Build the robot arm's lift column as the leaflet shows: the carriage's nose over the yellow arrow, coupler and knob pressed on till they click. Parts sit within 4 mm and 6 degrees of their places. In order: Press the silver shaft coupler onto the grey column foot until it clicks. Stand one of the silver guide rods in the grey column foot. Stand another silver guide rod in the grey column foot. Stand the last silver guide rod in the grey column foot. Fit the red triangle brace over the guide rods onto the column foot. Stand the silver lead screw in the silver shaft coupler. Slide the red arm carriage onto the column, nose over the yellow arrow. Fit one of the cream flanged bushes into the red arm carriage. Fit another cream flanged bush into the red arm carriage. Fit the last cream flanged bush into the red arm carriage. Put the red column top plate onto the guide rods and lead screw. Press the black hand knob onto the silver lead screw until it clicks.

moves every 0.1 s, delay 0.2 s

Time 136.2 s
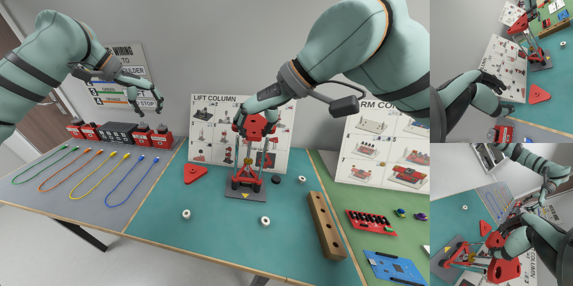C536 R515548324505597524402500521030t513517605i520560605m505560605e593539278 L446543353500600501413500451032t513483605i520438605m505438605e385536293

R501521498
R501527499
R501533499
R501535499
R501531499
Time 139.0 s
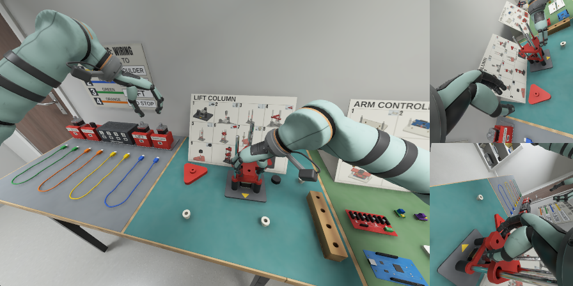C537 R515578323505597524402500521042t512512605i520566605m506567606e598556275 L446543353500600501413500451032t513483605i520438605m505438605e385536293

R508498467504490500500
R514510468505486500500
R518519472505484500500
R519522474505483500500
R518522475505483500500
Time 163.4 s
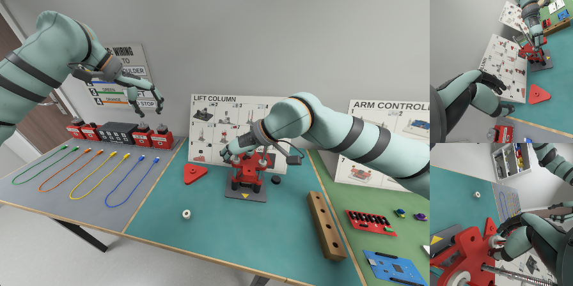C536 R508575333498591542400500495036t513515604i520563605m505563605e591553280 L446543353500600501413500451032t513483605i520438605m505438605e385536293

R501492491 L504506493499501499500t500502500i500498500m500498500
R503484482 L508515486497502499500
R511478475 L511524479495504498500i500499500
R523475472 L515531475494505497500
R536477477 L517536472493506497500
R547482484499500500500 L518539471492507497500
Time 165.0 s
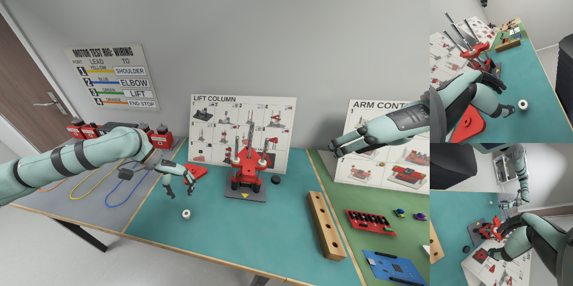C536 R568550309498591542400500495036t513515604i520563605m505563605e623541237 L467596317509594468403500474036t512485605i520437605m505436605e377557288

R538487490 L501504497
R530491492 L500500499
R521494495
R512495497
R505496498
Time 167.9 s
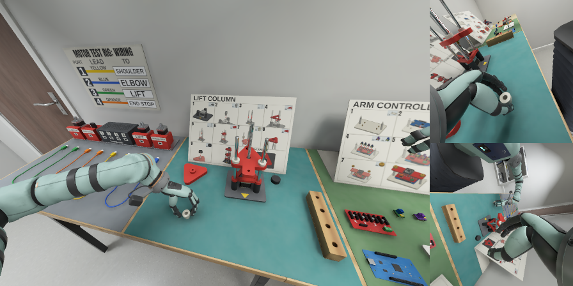C536 R588544304498591541400500495036t513515604i520563605m505563605e625537227 L468611312508594468403500475024t513479605i520442605m505442605e377564287

Lt500496500i500505500m500505500
Lt500499500i500501500m500501500
Lt500494498i499502499m500502499
Lt501490497i499503499m500504498
hold
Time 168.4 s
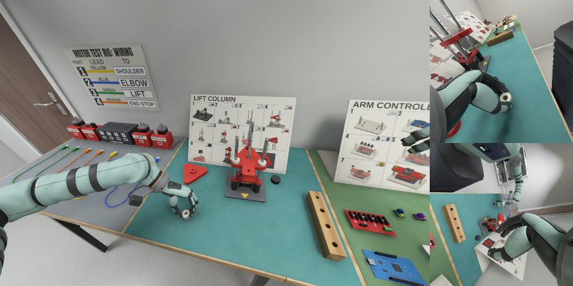C536 R588544304498591541400500495036t513515604i520563605m505563605e625537227 L468611312508594468403500475019t513477605i520446606m505445606e377564287

Li500505499m500505498
hold
hold
L500488500
L501477501
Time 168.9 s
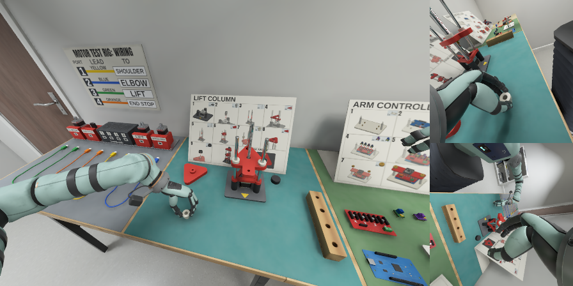C536 R588544304498591541400500495036t513515604i520563605m505563605e625537227 L468611312508594468403500475018t513476604i521446605m505445605e377564287

L507468508
L513462516
L519460522
L523460526
L524461527
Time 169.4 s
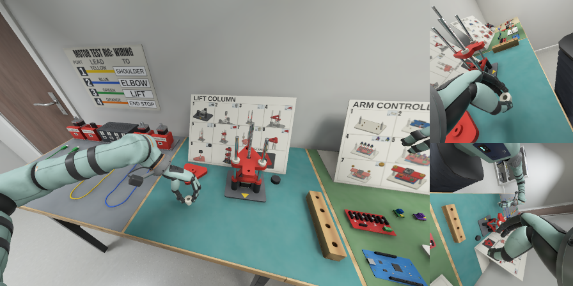C536 R588544304498591541400500496036t513515604i520563605m505563605e625537227 L473593319508594468403500475018t513476604i521446605m505445605e382559294

L523461526
L522461526
L522461527
L523461527
L523461527
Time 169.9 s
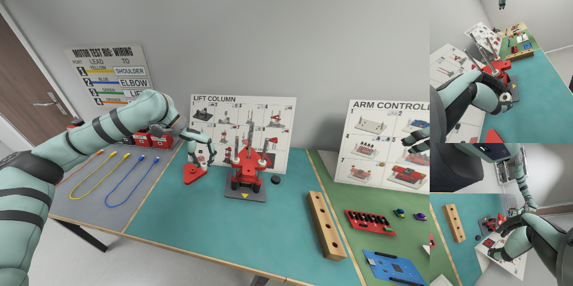C536 R588544304498591541400500496036t513515604i520563605m505563605e625537227 L486572334508594467403500476018t513476604i521446605m505445605e400552308

L524461526
L525462525
L528463523
L532466520
L537475511
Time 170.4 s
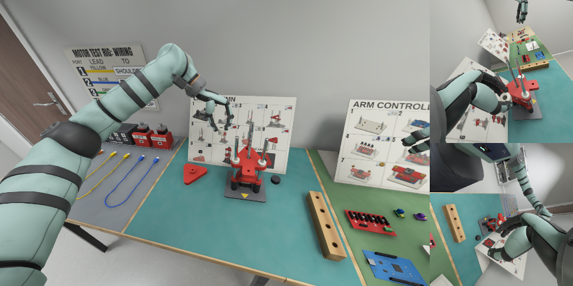C536 R588544304498591541400500496036t513515604i520563605m505563605e625537226 L501551349508594467403500476018t513476604i521446605m505445605e424539315

L539485502
L533497497
L524507495
L512510496
L502508498
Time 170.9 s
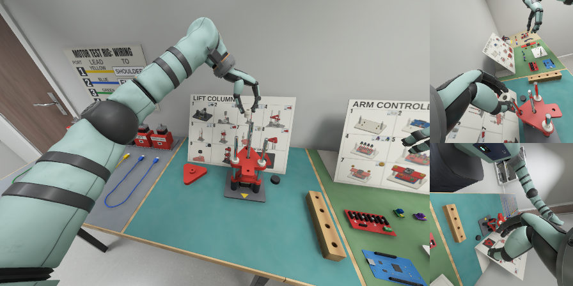C536 R587544304498591541400500496036t513515604i520563605m505563605e624537227 L520546351508594468403500476018t513476604i521447605m505445605e443534315

L498504499
hold
L499499498
hold
hold
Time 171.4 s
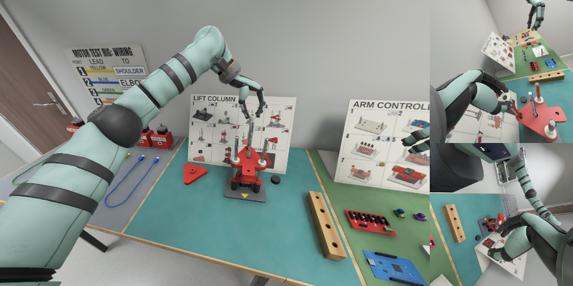C536 R588544304498591541400500495036t513515604i520563605m505563605e624537226 L521548351508594468403500475018t513476604i521447605m505445605e443535316

hold
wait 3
L497498499
hold
L498499498
hold
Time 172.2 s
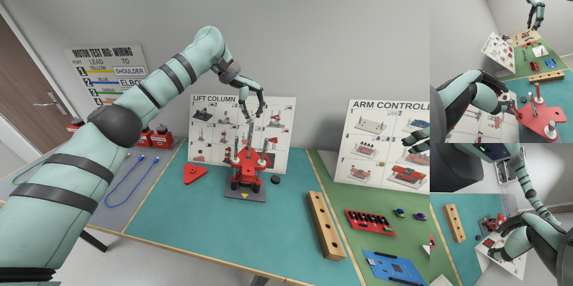C536 R588544304498591541400500495036t513515604i520563605m505563605e624537227 L520548351508594468403500475018t513476604i521447605m505445605e443535316

hold
L499502499
L500506500
L500509499
L499512498
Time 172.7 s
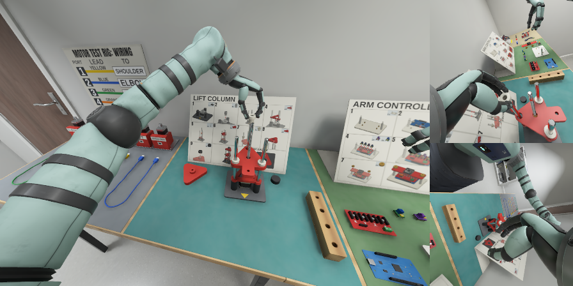C536 R588544304498591541400500495036t513515604i520563605m505563605e624537227 L521549351508594468403500475018t513476604i521447605m505445605e443537316

L498517498
L498522498e494512502
L498526498
L498529498
L498527499
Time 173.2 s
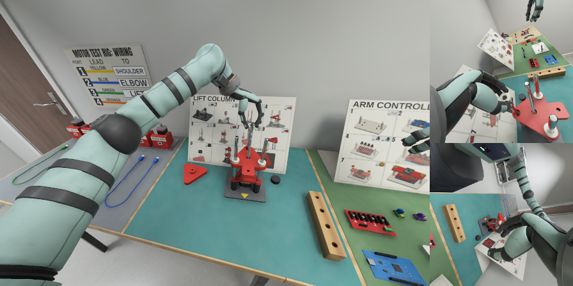C536 R588544304498591541400500495036t513515604i520563605m505563605e624537227 L521560351508594468403500475018t513476604i521447605m505445605e439543317

L498521499
L499514498
L499508498
hold
hold
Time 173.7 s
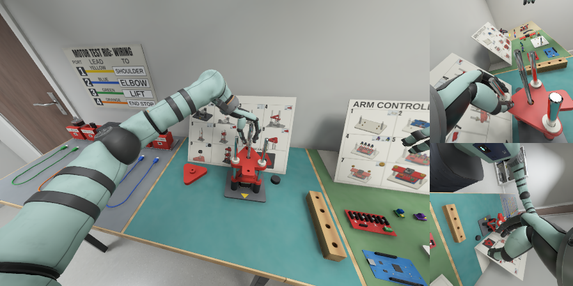C536 R588544304498591541400500495036t513515604i520563605m505563605e624537226 L521572350508594468403500475017t513476604i521447605m505445605e437550317

L499499499
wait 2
L498499498
L498500498
L498502499
L499503499
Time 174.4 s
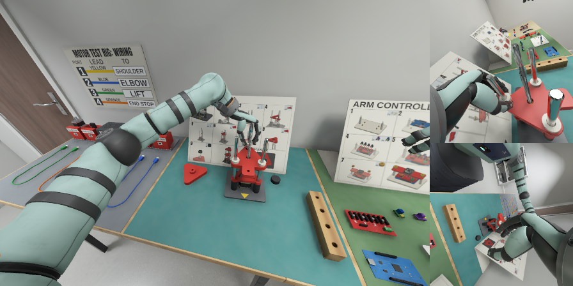C536 R588544304498591541400500495036t513515604i520563605m505563605e624537226 L521573350508594468403500475017t513476604i521447605m505445605e436550318

L499504499
L498504499
L498502499
hold
hold
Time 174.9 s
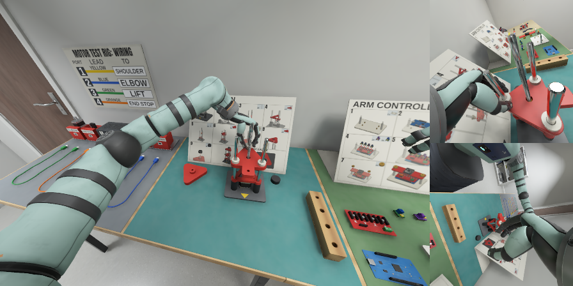C536 R588544304498591541400500495036t513515604i520563605m505563605e624537226 L521575350508594468403500475017t513476604i521447605m505445605e436552318

Lt501493499m500504499
Lt500498500i500501500m500502500
Lt500501500i500499500m500499500
hold
Lt500501500i500498500m500498500
Lt500502500i500497500m500497500
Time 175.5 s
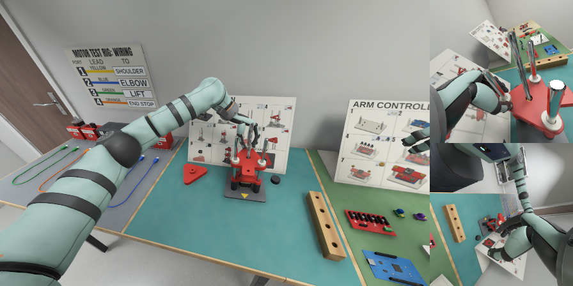C536 R588544304498591541400500495036t513515604i520563605m505563605e624537226 L521576350508594468403500475020t513478605i521446606m505444606e436552318

Lt500505500i500494500m500495500
Lt500507500i500491500m500493500
hold
Li499496500
hold
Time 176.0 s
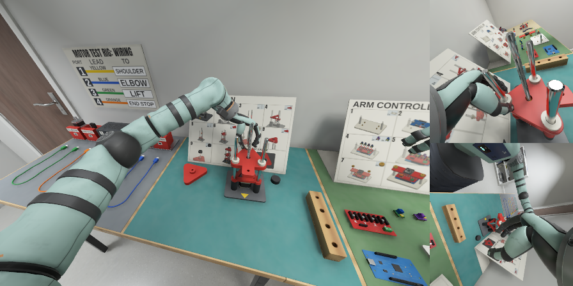C536 R588544304498591541400500495036t513515604i520563605m505563605e624537226 L521576350508594468403500475033t513483605i521438606m505437606e436552318

hold
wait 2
L497492506
L493486514
L483486518502498500500
L471492518505496501500
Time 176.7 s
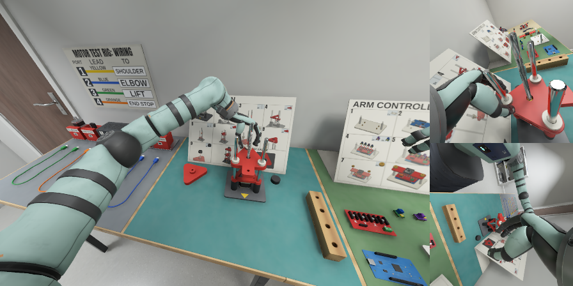C536 R588544304498591541400500495036t513515604i520563605m505563605e624537226 L520574353508594468403500475037t513485605i520436606m505436606e438550318

L460504509507495502500
L453516498508494502500
L450521493509493502500e444510489
L451523493509493503500
L452523494509493503500
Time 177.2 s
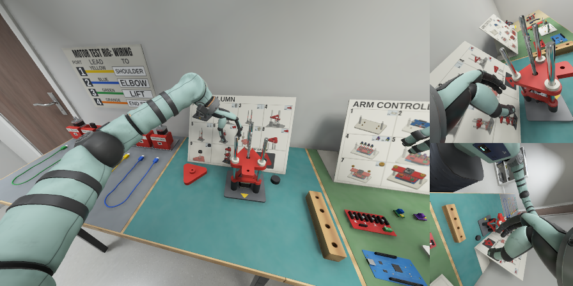C536 R588544304498591541400500495036t513515604i520563605m505563605e625537226 L498578358508598482406501465037t513485605i520436606m505436606e416552314

L453522495508493503500
L454522495508494503500
L457522495507494503500
L467520496505495502500
L479519497503497501500
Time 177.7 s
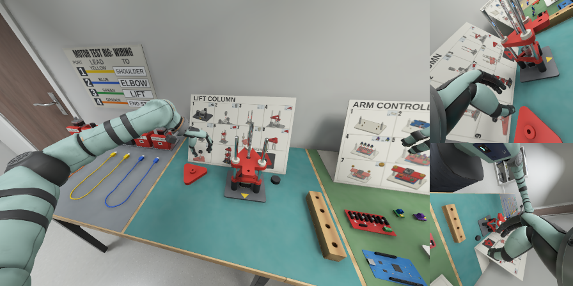C536 R588544304498591541400500495036t513515604i520563605m505563605e625537227 L475590356505600498411503454037t513485605i520436606m505436606e391556302

L490515499502499501500
L497510499
L500504499
L500500499
hold
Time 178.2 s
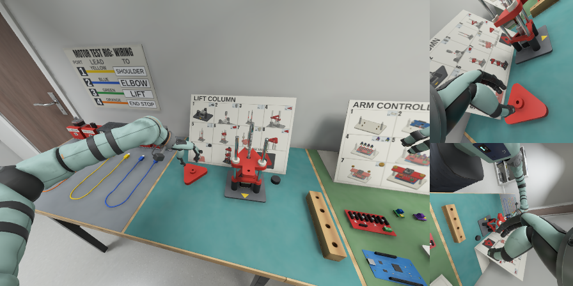C536 R588544304498591541400500495036t513515604i520563605m505563605e625537227 L467598356503600503413504451037t513485605i520436606m505436606e387558298

hold
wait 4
L501498499
hold
hold
hold
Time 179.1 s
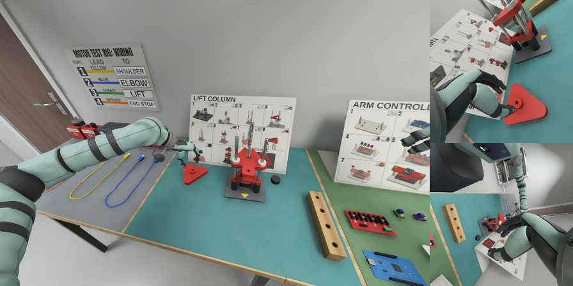C536 R588544304498591541400500495036t513515604i520563605m505563605e625537227 L467598356503600503413504451037t513485605i520436606m505436606e387559299

L500507500
L501516500
L501520499
L500520499
L500515499
L500508499
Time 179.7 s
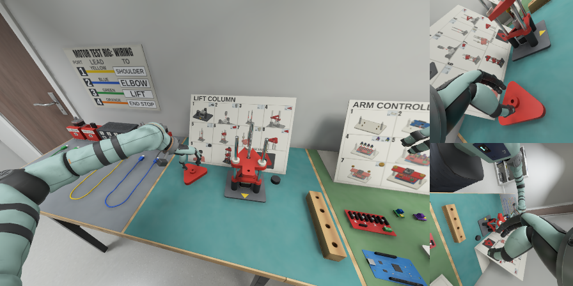C536 R588544304498591541400500495036t513515604i520563605m505563605e625537227 L468606356503600503413504451037t513485605i520436606m505436606e388563299

L500503499
hold
hold
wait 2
L499499499
hold
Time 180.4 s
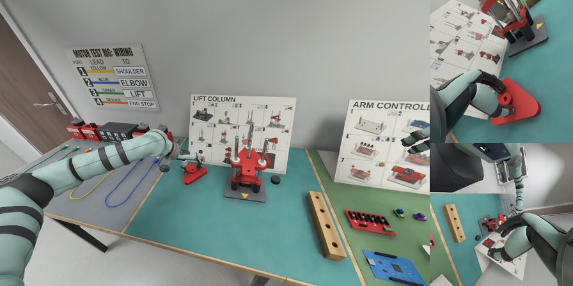C536 R588544304498591541400500495036t513515604i520563605m505563605e625537227 L468610356503600503413504451037t513485605i520436606m505436606e388564299

hold
L500499499
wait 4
L499499499
hold
hold
Lt500496500i500503500m500504500
Lt500494500i500506500m500506500
L500499499t500494500i500506500m500506500
Lt500494500i500506500m500506500
Lt500495500i500506500m500506500
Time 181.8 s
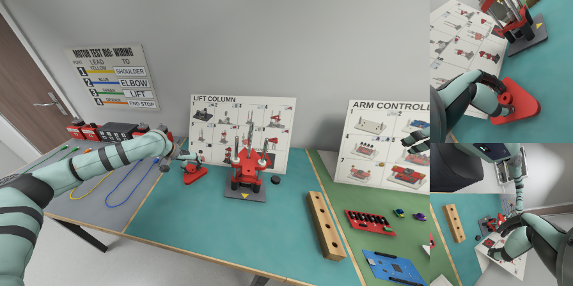C536 R588544304498591541400500495036t513515604i520563605m505563605e625537227 L468610356503600503413504451029t513481605i520440606m505440606e388565299

Lt500495500i500506500m500506500
Lt500500499i500506499m500501499
Lt500495498i500503499m500503498
Lt501489497i499504498m500506497
Lt501484496i499506498m500508498
Lt501487497i499505499m500506498
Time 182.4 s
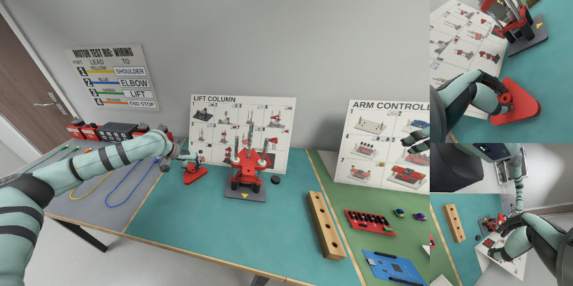C536 R588544304498591541400500495036t513515604i520563605m505563605e625537227 L468610356503600503413504451019t513478604i520447605m506445605e388565299

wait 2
L500488499t501487497
L501476499
L507464500500504500500i499506498m499507498
L513455501500508500500t501486497
L518451502500510499500t502485496i499507498m499508497
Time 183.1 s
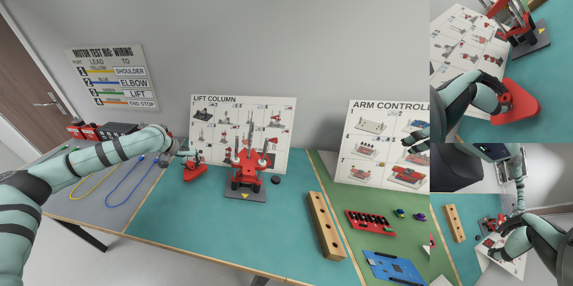C536 R588544304498591541400500495036t513515604i520563605m505563605e625537227 L469601357503600503412504453019t513477605i520447606m506445606e389561300

L521449502500512500500t502484495
L522449502500513500500m500508497
L522449503500513500500t501484495i499508497
L522449502500513500500
L522449502500513500500
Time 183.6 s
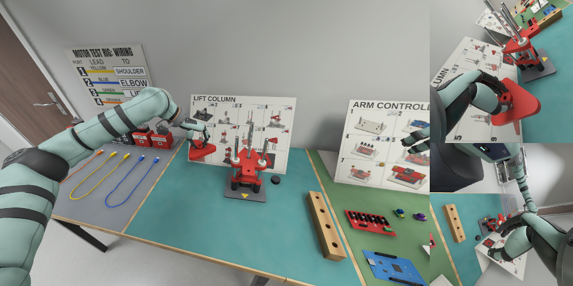C536 R588544304498591541400500495036t513515604i520563605m505563605e625537227 L481574358503600502403504475018t513477604i520447605m505446606e402551308

L522450501501513499500
L523450500501514499500
L526452496500514500500
L529456490500514500500
L533464482501515500500
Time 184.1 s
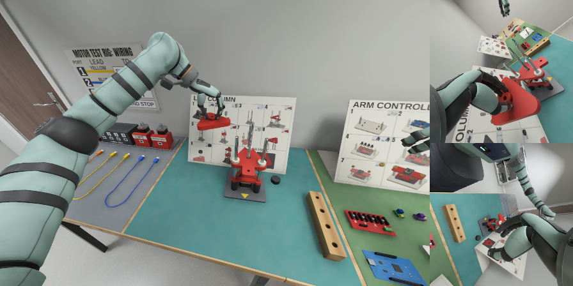C536 R588544304498591541400500496036t513515604i520563605m505563605e625537226 L495547358504600500400504501018t513477604i521447605m505446606e423536314

L536473474501515500500
L536485468501514500500
L532495467500512500500
L525502472500509499500
L518507479500506499500
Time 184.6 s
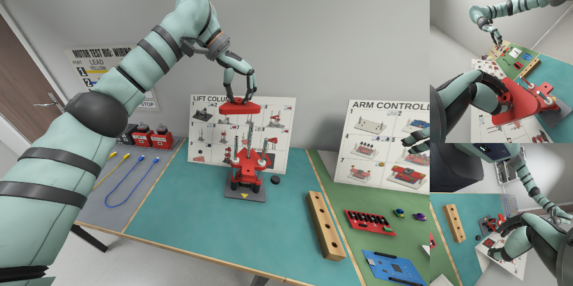C536 R588544304498591541400500495036t513515604i520563605m505563605e624537227 L514535345504600500404503528018t513477604i521447605m505446606e441528314

L509509489500504500500
L502508496
L499505498
hold
hold
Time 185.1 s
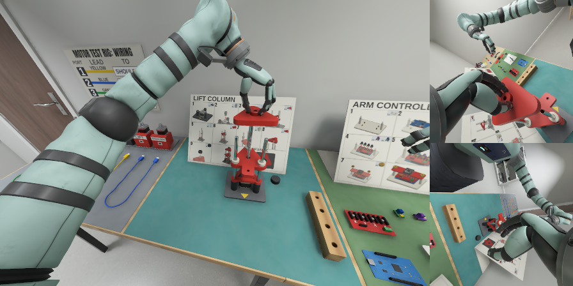C536 R587544304498591541400500495036t513515604i520563605m505563605e624537227 L520540339504600500406504535018t513477604i521447605m505446606e443531315

hold
hold
hold
L497498499
hold
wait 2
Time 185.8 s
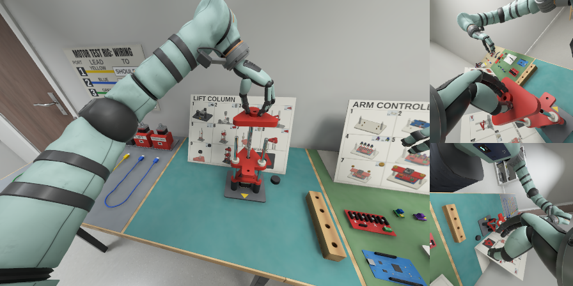C536 R588544304498591541400500495036t513515604i520563605m505563605e624537227 L519539339504600500406504535018t513477604i521447605m505446606e443532315

L498500498501501499500t500485496i498508498
L496502497504504498500e497502502
L496503497504505498500e495502501
L497504498502503499500e498503501
L498503499501501500500e501504501
L499503499
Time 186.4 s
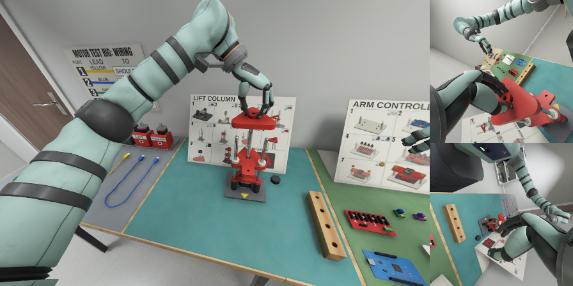C536 R587543304498591541400500495036t513515604i520563605m505563605e624536227 L519541338506600504408504540018t513477605i520447605m505446606e440532315

L499504499
L498504499
L498504499
L499504498
L499504498
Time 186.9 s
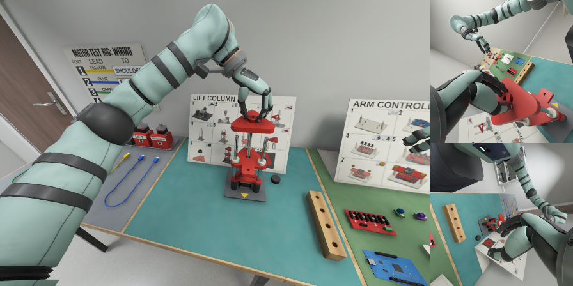C536 R587543304498591541400500495036t513515604i520563605m505563605e624536226 L519544338506600504408504540018t513477605i520447605m505446606e439534315

L498504499
L498504499
L499504499
L499504499
L499504498
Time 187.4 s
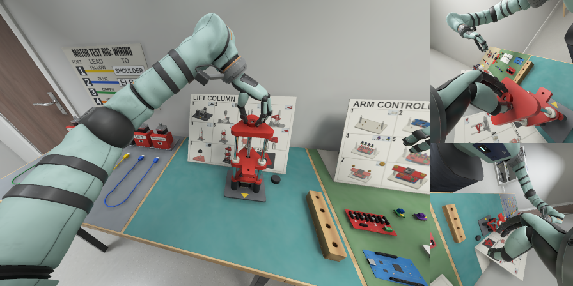C536 R587543304498591541400500495036t513515604i520563605m505563605e624536226 L519547338506600504408504540018t513477605i520447605m505446606e438537316

L498504499
L498503499
L499503499
L499504499
L499504498
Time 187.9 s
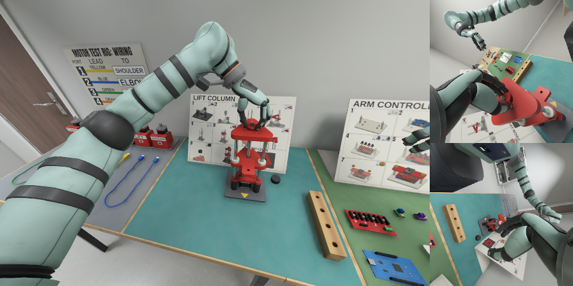C536 R587543304498591541400500495036t513515604i520563605m505563605e624536226 L519550338506600504408504540018t513477605i520447605m505446606e438539316

hold
hold
L498498499
hold
hold
